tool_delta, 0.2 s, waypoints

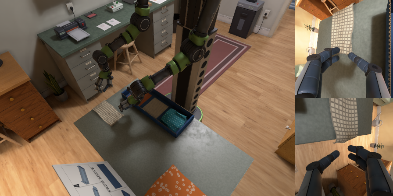R -371 879 824, -32 79 -51, -57 -60 -57, 20, tips 0 -19 145, 12 18 146, -12 18 147. L -205 880 658, -69 72 -6, 57 60 57, 20, tips 0 19 145, 12 -18 147, -12 -18 147. Base. Camera 950, -5 77 64, 100 7 0

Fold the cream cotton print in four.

R497509492498508493523t500487500i500513500m500513500 L506489496495502511528t500517500i500483500m500483500 B500500500
